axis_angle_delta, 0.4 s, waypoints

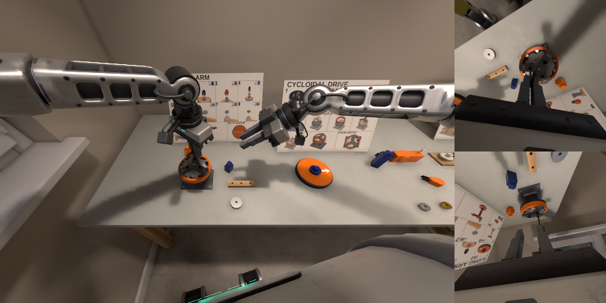R 421 -150 207, 20 74 -64, -97 26 0, 28. L 435 -3 177, 0 1 -100, 80 60 0, 5. Base. Head -14 49. Camera 116 -19 530, 64 -16 -75, -25 -97 0

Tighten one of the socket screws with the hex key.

right position: 0.0 0.0 0.0; rotation: -0.99 0.03 -0.12 0.1
left position: 0.0 0.0 0.6; rotation: 0.00 0.00 1.00 16.9; gripper: 0.0
